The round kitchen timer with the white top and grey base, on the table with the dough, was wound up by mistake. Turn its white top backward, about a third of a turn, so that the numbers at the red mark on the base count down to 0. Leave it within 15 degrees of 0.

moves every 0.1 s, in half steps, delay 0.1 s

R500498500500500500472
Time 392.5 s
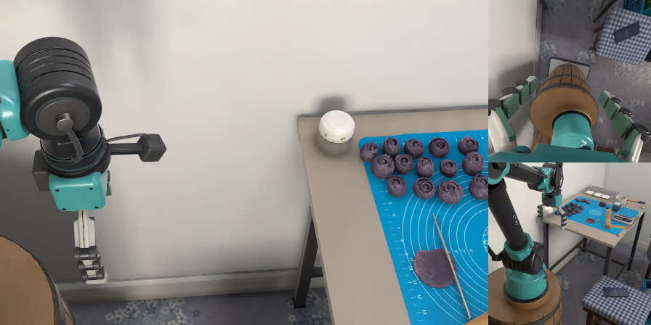C551 R459667356500600500509500400116

R505500505
R513504515500496500500
R523506524500494500500
R530508529500494500500
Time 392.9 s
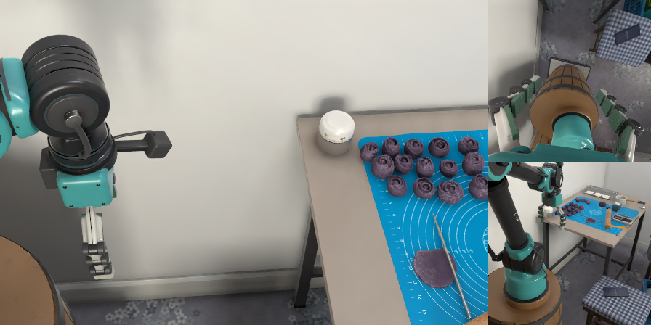C551 R462667359500600500510500401099

R535510536500492500500
R540512542500490500500
R545514545500490500500
R549518548502490500500
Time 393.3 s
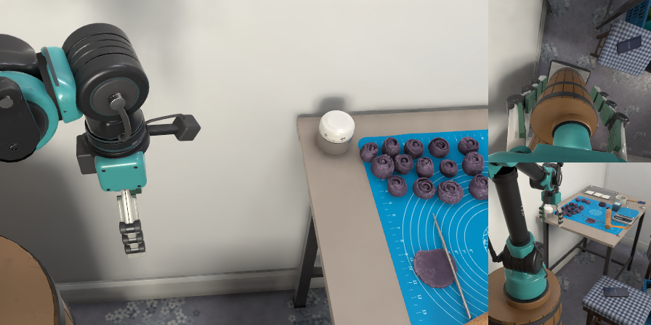C551 R470670367500600499517499401088

R554520553502488498500
R558520560500486498500
R561520565500486500500
R565520566502486500500
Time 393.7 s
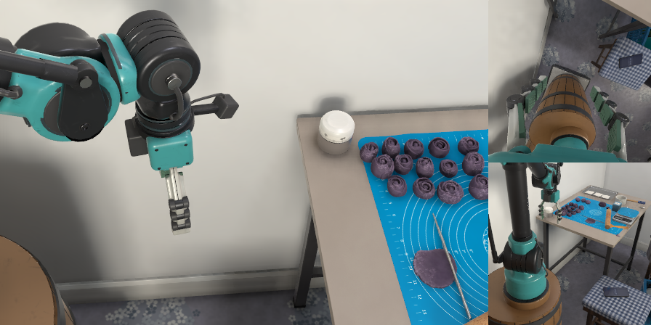C551 R482675379500600499526499403088

R569522566502486500500
R569522566500486500500
R569522566500486498500
R568520564502486498500
